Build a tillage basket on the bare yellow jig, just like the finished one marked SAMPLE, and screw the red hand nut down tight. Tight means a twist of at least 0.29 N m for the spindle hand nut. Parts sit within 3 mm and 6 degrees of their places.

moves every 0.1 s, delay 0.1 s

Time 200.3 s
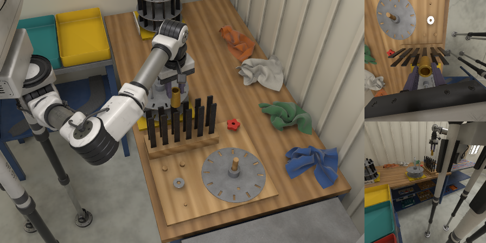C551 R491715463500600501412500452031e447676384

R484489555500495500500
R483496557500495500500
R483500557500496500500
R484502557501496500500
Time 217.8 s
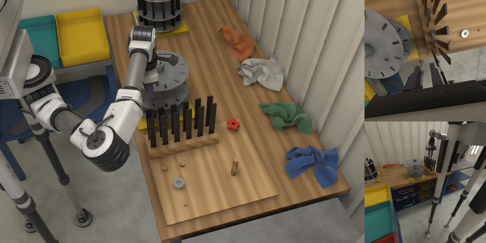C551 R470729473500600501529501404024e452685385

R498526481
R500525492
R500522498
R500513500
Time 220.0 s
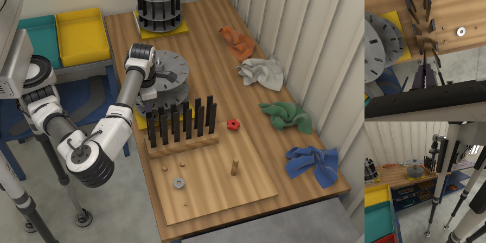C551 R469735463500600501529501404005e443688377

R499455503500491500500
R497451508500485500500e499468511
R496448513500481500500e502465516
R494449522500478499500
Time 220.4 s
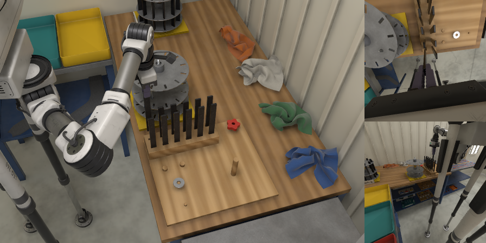C551 R468718464500600501541501409005e443679379

R492454529500476499500
R490462538500474500500
R489469544500473500500
R489476549500472500500
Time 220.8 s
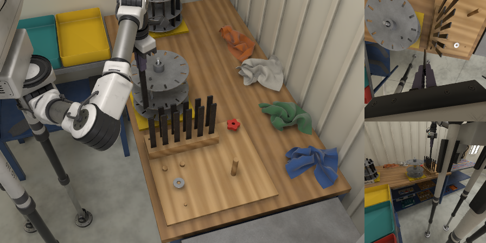C551 R465699475500600501569501427005e450668391

R490483552500471500500
R493490554501471500500
R496495556501472500500
R499498556501472500500
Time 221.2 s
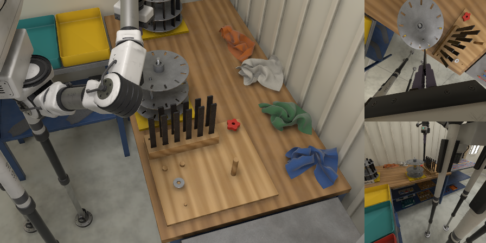C551 R461691496500600500592501460005e461663411

R503500556500473499500
R507501556500474499500
R510502556501476499500
R512504554501478500500
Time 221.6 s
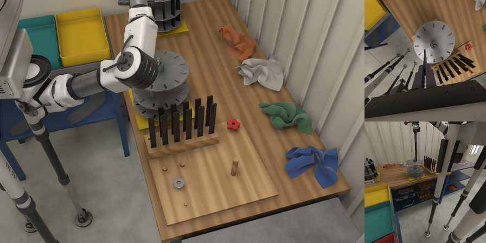C551 R462691519500600500600500498005e469663435

R513506551501481500500
R511509540500485500500
R508510527500491499500
R505507512500496499500
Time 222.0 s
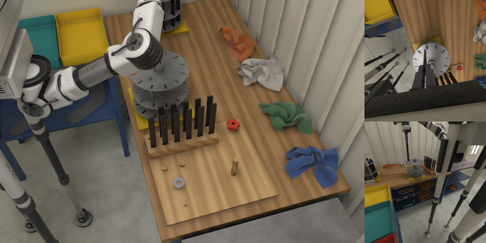C551 R466693538499600501597501524005e471666455

hold
R501500500501500500500
hold
hold
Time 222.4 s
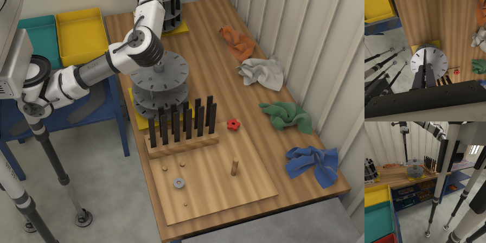C551 R468695543500600501596500529005e471667458

R501500497
R502501496
R502503497
R501504499
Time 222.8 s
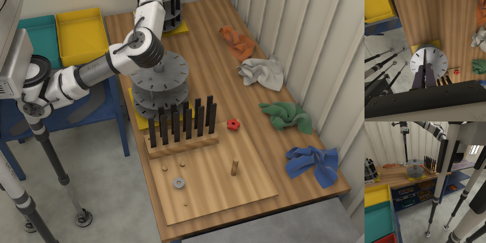C551 R468695542500600501596500529005e472667457

R500506500
R500509500
R500520500
R500531500
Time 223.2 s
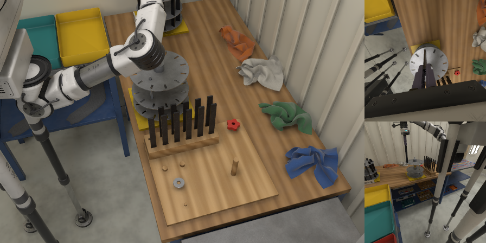C551 R468697542500600501596500529005e472669456

R500540500
R500543500e509524496
R500538500
R500529500
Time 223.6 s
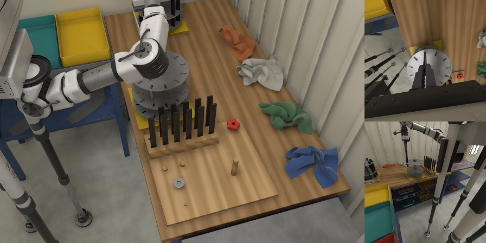C551 R468711542500600501596500529005e475676454

R500519499
R499516499
R500522500
R500530500
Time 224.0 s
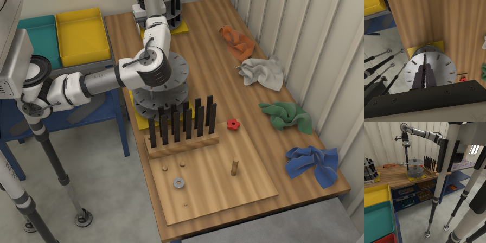C551 R468723542500600501596500529005e477681453

R500533500
R500529499
R500522500
R500516500
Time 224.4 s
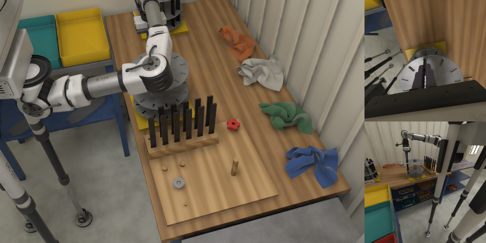C551 R468734542500600501596500529005e478687452

R500514500
R500513500
hold
R500502500
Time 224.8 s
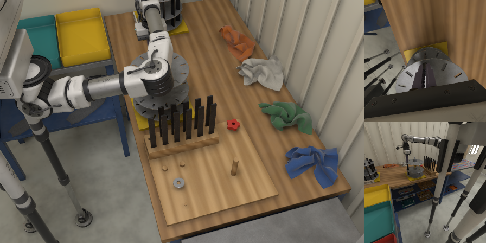C551 R468741542500600501596500529005e479690452

hold
hold
R500502500500500500519
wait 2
R500502500
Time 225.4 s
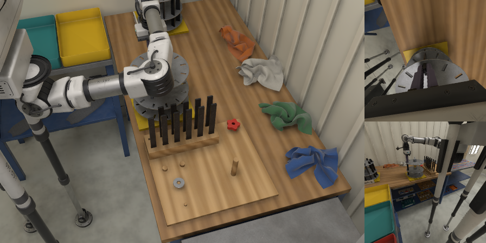C551 R468742542500600501596500529017e479690452

hold
hold
hold
hold
R500487500
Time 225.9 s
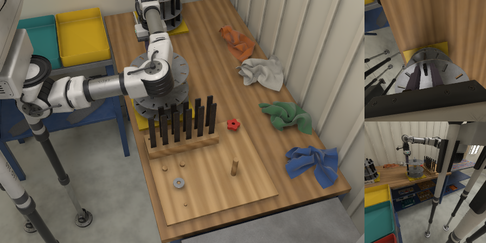C551 R468743542500600501596500529024e479690452

R500474498500501500500
R501463491500508500500
R503462480499516500500
R506469465500523500500
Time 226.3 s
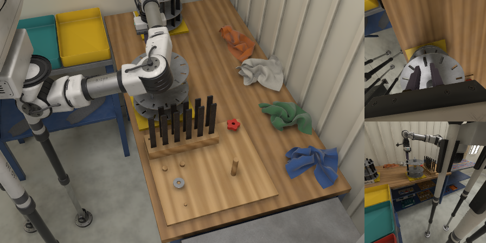C551 R468732539500600501598500522024e478686451

R507480452500528500500
R508490445500532501500
R508497443499534501500e489497444
R509502443499536500500
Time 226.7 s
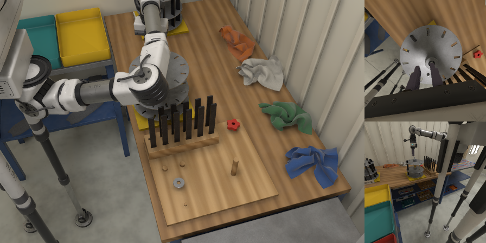C551 R471724520500600501598500482024e475679433

R509506443499536500500
R508508443500537500500
R508509443500536501500
R508510443500534501500
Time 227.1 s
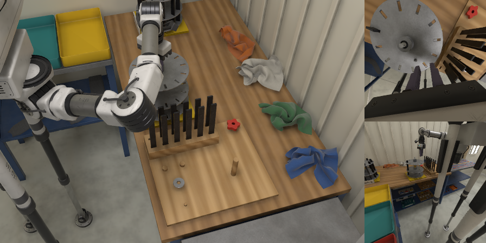C551 R475727497501600501576500436024e468679410

R508511444499532500500
R508513445499529500500
R508515450500525500500
R506519464500517500500
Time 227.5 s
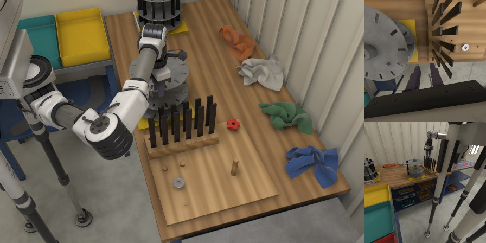C551 R478732474500600501542500409024e454679390

R503523479499510500500
R501523492
R500521498
R500513500500500500500
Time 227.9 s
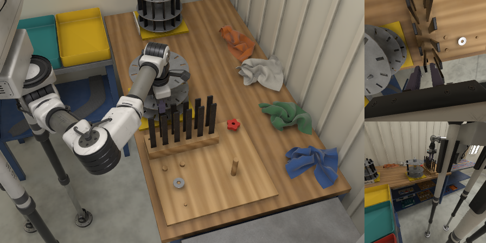C551 R479741466500600500530500404024e448683382

R500505500
Re501504500
hold
hold
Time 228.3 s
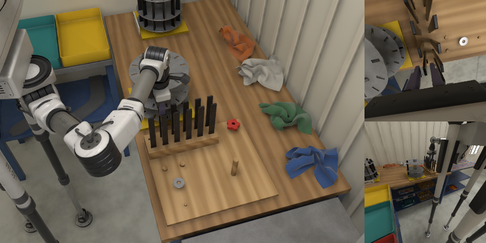C551 R479743466500600500529500404024e448685381

R500500500500500500476
hold
hold
hold
hold
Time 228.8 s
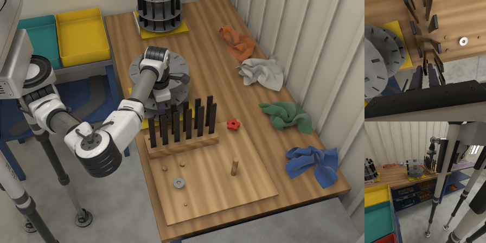C551 R479743466500600500529500404007e448685381

hold
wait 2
R500489500
R500477500
R500467500
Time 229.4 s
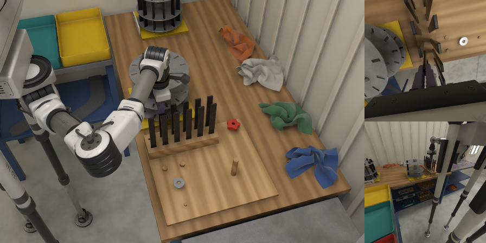C551 R479742466500600500529500404005e448685381

R500464500500501500500
R500458501500504500500
R498453503500508500500
R495448507500512500500
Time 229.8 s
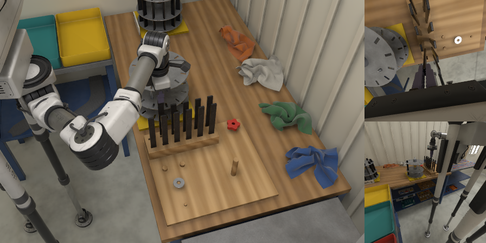C551 R479727466500600500527500404005e446678383

R491446513500515500500
R487448520500517500500e503474519
R482453527500518500500e509480523
R479462535500520500500e515483528
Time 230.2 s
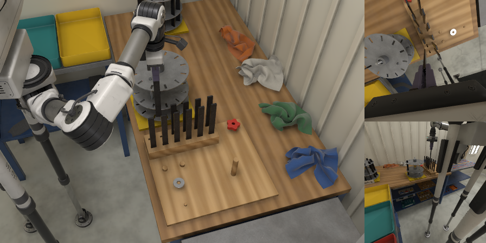C551 R476708470500600500511500401005e445665388

R476470541500521500500e522488534
R475479547500521500500e525491540
R477487551500521500500e527495545
R480493554500521500500e528498550
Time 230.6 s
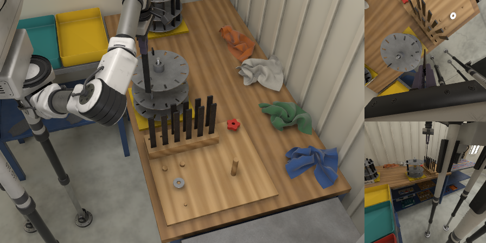C551 R467694485500600500483500401005e453660402

R484497556501521500500e527500553
R489500557501520500500e522500555
R493502557501519500500e519503558
R496504557500517500500e513500557
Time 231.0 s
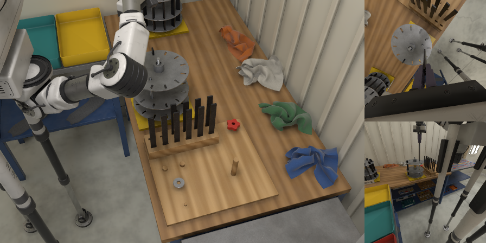C551 R460691507500600500455500411005e464659423

R499506555500515500500e510502554
R500508543501511499500e509508543
R500510529501508500500e507511528
R501508513
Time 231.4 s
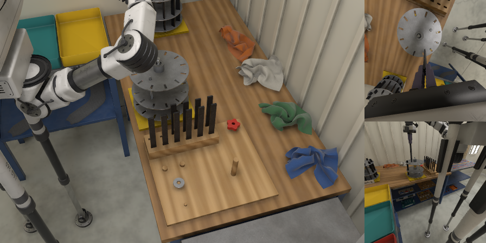C551 R458693531500600500435500424005e468660445

R501503504500501500500
hold
hold
R499500501
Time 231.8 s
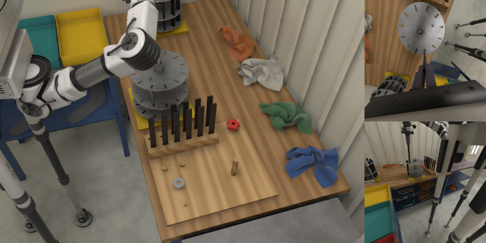C551 R459695535500600500432500427005e469662449

R498501501
R498503501
R499504500
R500506500
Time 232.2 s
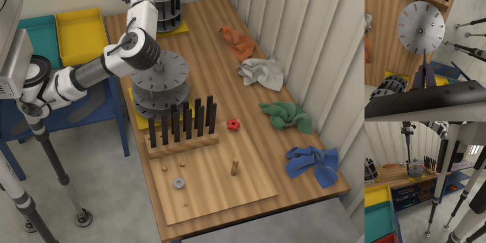C551 R458696535500600500432500426005e469662449

R500510500
R500520500
R500530500
R500539500
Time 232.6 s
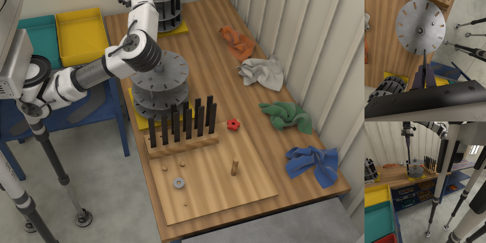C551 R458699535500600500432500426005e470664448

R500543500e509520497
R500538499e508519498
R500529499
R500519500
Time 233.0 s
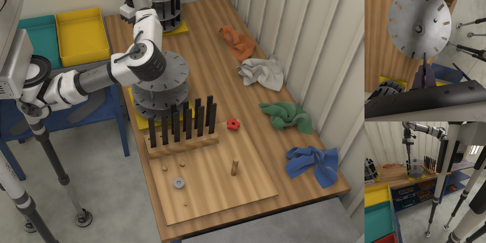C551 R458717535500600500432500426005e473671447

R500516500
R500522500
R500530500
R500533499
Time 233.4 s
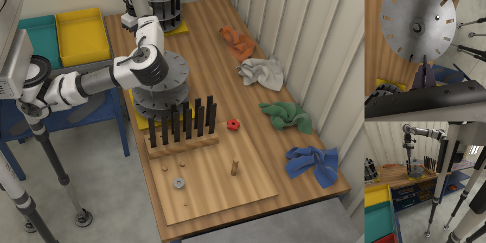C551 R458724535500600500432500427005e475674447

R500529500
R500522499
R500516500
R500513500
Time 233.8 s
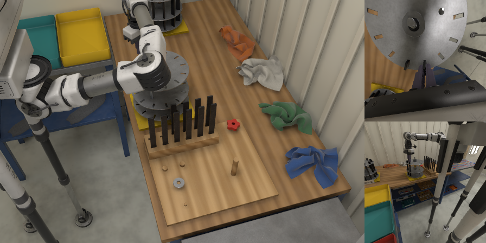C551 R458737535500600500432500427005e477679447

R500513499
R500508499
hold
hold
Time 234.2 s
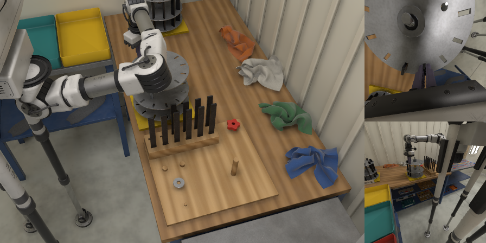C551 R458742535500600501432500427005e477681447

R501503500500500500518
hold
hold
hold
hold
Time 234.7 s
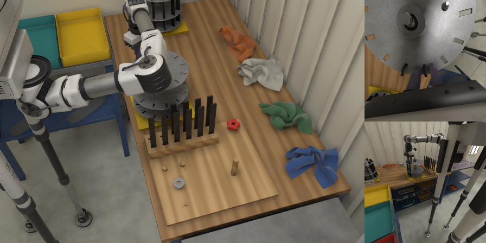C551 R458743535500600501432500427022e477681447

hold
hold
hold
R500489500e500499499
R500478498
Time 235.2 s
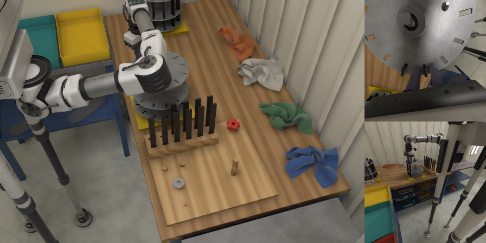C551 R458743535500600501432500427023e477681447

R501476490500497500500
R503481479499493500500
R506487464500487500500
R509491452500482500500
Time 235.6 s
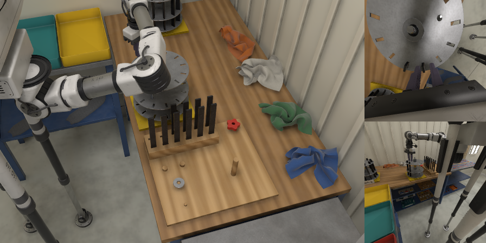C551 R458735531500600500435500424023e476679442

R511495446500479500500e493512445
R513496446499477500500e491516446
R517498447499475500500
R521499448499474501500
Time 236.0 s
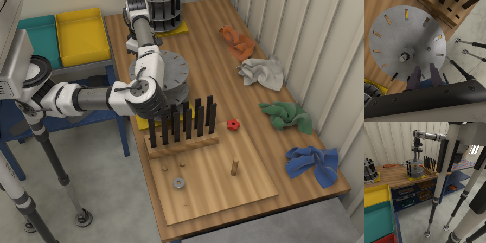C551 R463732511500600501459501409023e473683421

R525500449499473501500e479510450
R529500451499474500500e476503455
R532501453499475500500e476503460
R534502456500477500500e475497466
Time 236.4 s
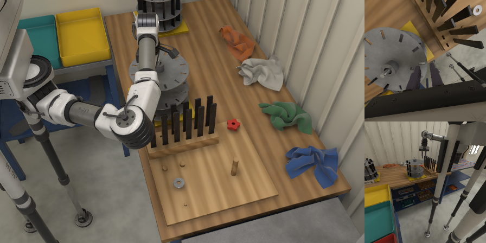C551 R471732492500600501491501400023e465687401

R535505460500480500500e479500473
R533508464499483499500
R523514476500488499500
R513519487500493500500
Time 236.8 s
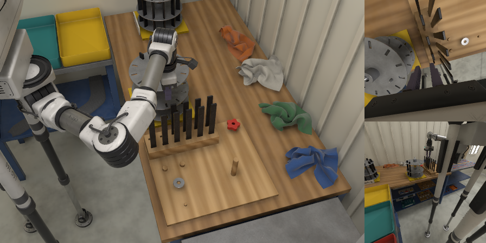C551 R486733473500600500524500403023e457689389

R505521495
R501520498
R500513500
hold
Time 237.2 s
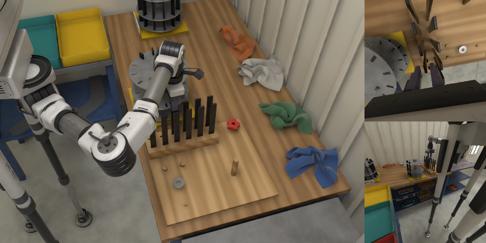C551 R489741470500600500530501404023e456694387

hold
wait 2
R499500500500500500477
hold
R500500500
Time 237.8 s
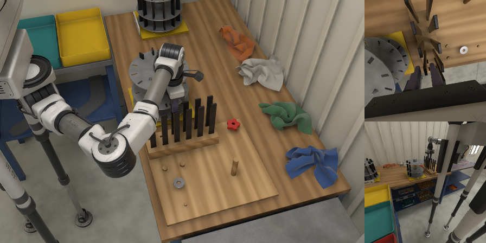C551 R489743470500600500529500404023e456694386

hold
hold
hold
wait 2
R500489500
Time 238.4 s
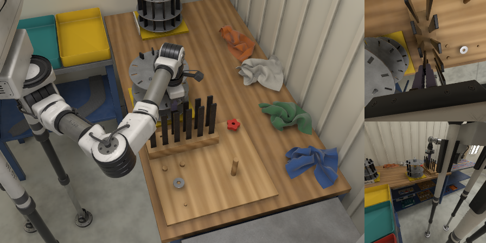C551 R489743470500600500529501404005e456694387

R500477500
R500467500
R500463501500499500500e496471504
R501457502500496500500e494463506
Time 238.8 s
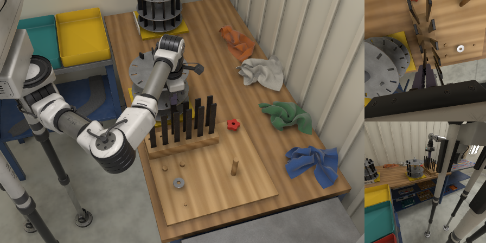C551 R489733470500600500529501404005e455690387

R501451504500492499500
R501446510500488499500
R503445516500485500500
R505449526500483500500
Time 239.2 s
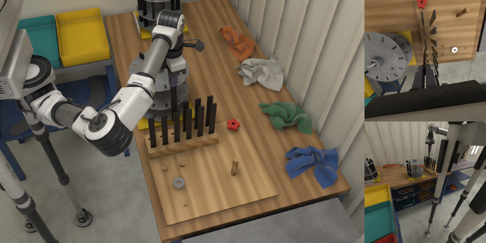C551 R490716471500600500539500408005e454677391

R506454534500481500500
R506462543500480500500
R505470549500479500500
R503481555500479499500
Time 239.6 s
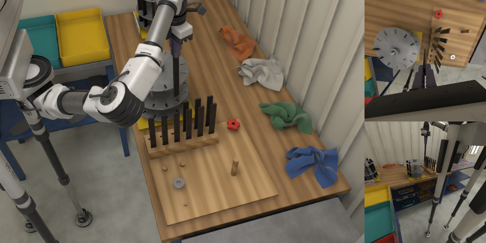C551 R492697484499600500562501421005e461668405

R501488557500479499500
R496494558501479500500
R492497558501480500500
R487501558500481499500
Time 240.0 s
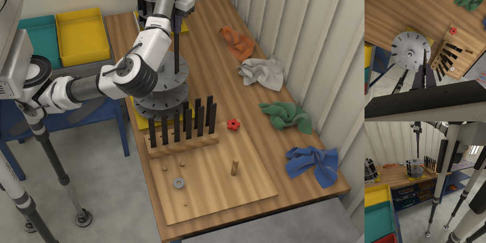C551 R492691507499600500582501443005e468665427

R483502557500481499500
R480504555500483500500
R479505552501485500500
R483509541501489500500
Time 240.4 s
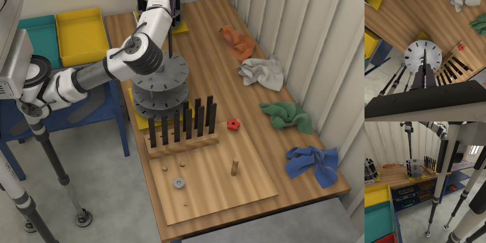C551 R485692533500600500595500469005e471665448

R488510527501493500500
R494507512500497500500
hold
hold
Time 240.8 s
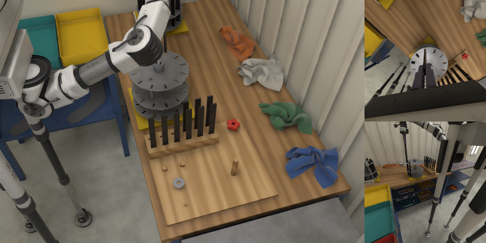C551 R481695543500600500598500478005e471667458

hold
R500500498
R500500497
R499502497
R499504498
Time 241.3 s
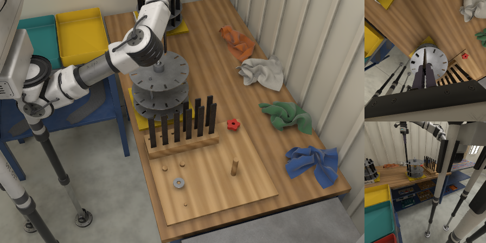C551 R481696542500600500597500478005e471667458

R500506499
R500509500
R500520500
R500531500e508518495
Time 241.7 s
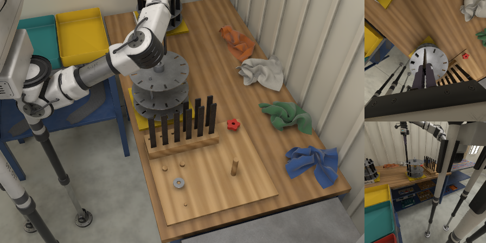C551 R480698542500600500597500478005e472668457

R500540500
R500543500
R500538500
R500529500
